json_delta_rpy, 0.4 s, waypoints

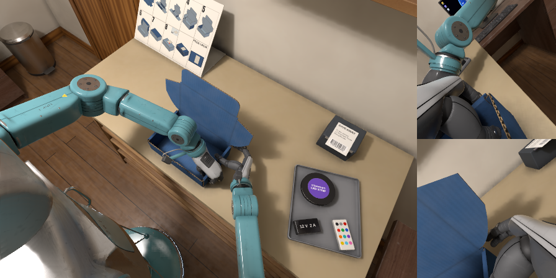R 550 -108 76, 22 95 -21, 90 -28 -32, 73, tips 2 8 124, 21 96 125, 4 96 125. L 446 -113 27, 0 -1 -100, -6 100 -1, 9, tips 15 -29 124, 21 -53 125, 4 -54 125. Base. Camera 207 -287 833, 39 29 -87, 61 -79 1

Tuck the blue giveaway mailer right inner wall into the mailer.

{"right": {"position": {"x": -0.1, "y": -1.6, "z": -0.5}, "rotation": {"roll": -0.3, "pitch": -1.0, "yaw": 0.0}, "grip": 0.73, "thumb": {"thumb_x": -5.0, "thumb_y": 1.6, "thumb_z": -0.8}, "index": {"index_x": 0.0, "index_y": 0.2, "index_z": 0.0}, "middle": {"middle_x": 0.0, "middle_y": 0.1, "middle_z": 0.0}}, "left": {"position": {"x": 0.4, "y": 0.1, "z": 1.5}, "rotation": {"roll": 0.0, "pitch": 0.1, "yaw": 0.0}, "grip": 0.39, "thumb": {"thumb_x": -0.1, "thumb_y": 13.5, "thumb_z": 0.0}, "index": {"index_x": 0.0, "index_y": -19.5, "index_z": 0.1}, "middle": {"middle_x": 0.0, "middle_y": -19.4, "middle_z": -0.8}}, "base": {"forward": -0.3, "left": -0.1, "turn_left": 0.0}}
